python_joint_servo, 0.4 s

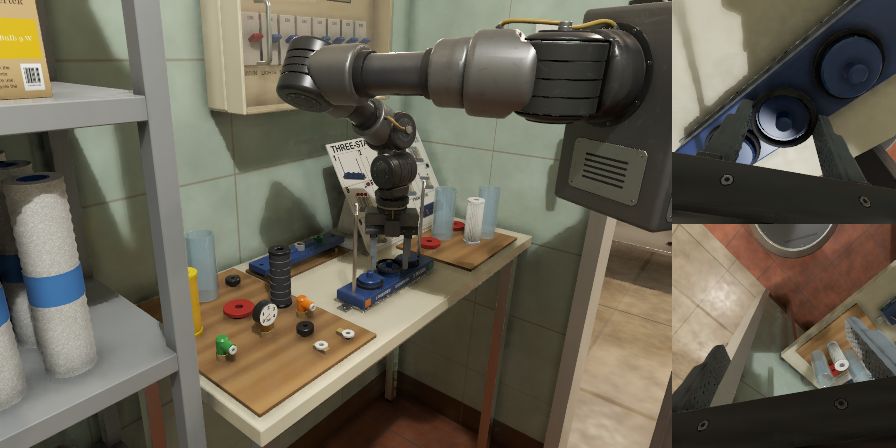R joints 139 24 -85 138 -66 47 -142, 291 -125 423, 0 0 -100, 0 100 0, 110. L joints 91 43 -121 115 -61 -12 -43, 434 307 45, 1 -1 -100, -36 -93 0, 57. Torso joints 756. Base. Camera -445 726 481, 89 -30 -34, -31 -95 1
right.servo_j([2.423, 0.412, -1.476, 2.415, -1.156, 0.815, -2.486])
right.gripper.move(0.110)
left.servo_j([1.591, 0.759, -2.113, 2.007, -1.070, -0.205, -0.748])
left.gripper.move(0.057)
torso.move(0.756)
base.move(0.000, 0.000, 0.000)

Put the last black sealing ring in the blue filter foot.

right.servo_j([2.423, 0.411, -1.476, 2.415, -1.156, 0.816, -2.485])
left.servo_j([1.555, 0.751, -2.117, 1.980, -1.047, -0.228, -0.769])
left.gripper.move(0.052)
